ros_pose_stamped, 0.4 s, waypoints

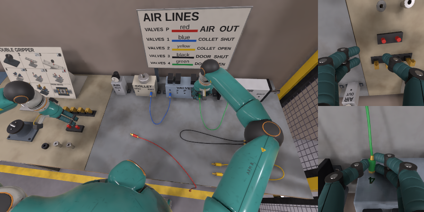R 593 -273 56, 13 2 -99, -6 100 1, 6, tips 0 -11 144, 12 12 146, -12 13 146. L 350 321 159, 8 -1 -100, 16 99 0, 40, tips 0 29 145, 12 -28 147, -12 -28 146. Base. Camera 106 -171 732, 51 14 -85, 13 -99 -8
right_pose: {position: {x: 0.5934, y: -0.2735, z: 0.0560}, orientation: {x: -0.028, y: 0.997, z: 0.007, w: 0.065}}
right_gripper: {position: 0.0059}
right_thumb: {thumb_x: 0.0000, thumb_y: -0.0106, thumb_z: 0.1445}
right_index: {index_x: 0.0115, index_y: 0.0121, index_z: 0.1465}
right_middle: {middle_x: -0.0115, middle_y: 0.0128, middle_z: 0.1463}
left_pose: {position: {x: 0.3497, y: 0.3206, z: 0.1591}, orientation: {x: 0.082, y: 0.996, z: -0.004, w: 0.042}}
left_gripper: {position: 0.0398}
left_thumb: {thumb_x: 0.0000, thumb_y: 0.0290, thumb_z: 0.1452}
left_index: {index_x: 0.0115, index_y: -0.0279, index_z: 0.1466}
left_middle: {middle_x: -0.0115, middle_y: -0.0279, middle_z: 0.1465}
base: {forward: 0.0000, left: 0.0000, turn_left: 0.000}

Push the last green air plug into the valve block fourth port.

right_pose: {position: {x: 0.5915, y: -0.2734, z: 0.0558}, orientation: {x: -0.028, y: 0.998, z: 0.007, w: 0.063}}
right_gripper: {position: 0.0000}
right_thumb: {thumb_x: 0.0000, thumb_y: 0.0132, thumb_z: 0.1315}
right_index: {index_x: 0.0115, index_y: -0.0088, index_z: 0.1368}
right_middle: {middle_x: -0.0115, middle_y: -0.0072, middle_z: 0.1373}
left_pose: {position: {x: 0.3493, y: 0.3206, z: 0.1592}, orientation: {x: 0.082, y: 0.996, z: -0.004, w: 0.042}}
left_gripper: {position: 0.0397}
left_thumb: {thumb_x: 0.0000, thumb_y: 0.0291, thumb_z: 0.1452}
left_index: {index_x: 0.0115, index_y: -0.0284, index_z: 0.1465}
left_middle: {middle_x: -0.0115, middle_y: -0.0276, middle_z: 0.1464}
